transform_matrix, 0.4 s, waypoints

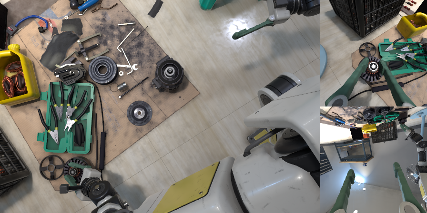R 508 69 370, 38 92 0, -92 38 -1, 124. L 374 801 137, 51 44 -74, 66 -75 1, 32. Camera 321 441 1191, 8 -4 -100, -53 -85 -1
right matrix: 0.006 -0.924 0.383 0.508 0.000 0.383 0.924 0.069 -1.000 -0.006 0.003 0.370; gripper: 0.124
left matrix: 0.550 0.660 0.512 0.374 0.490 -0.752 0.442 0.801 0.677 0.008 -0.736 0.137; gripper: 0.032

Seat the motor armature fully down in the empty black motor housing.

right matrix: 0.007 -0.924 0.383 0.508 0.002 0.383 0.924 0.069 -1.000 -0.006 0.004 0.370
left matrix: 0.551 0.663 0.507 0.371 0.489 -0.749 0.447 0.803 0.676 0.002 -0.737 0.121; gripper: 0.000
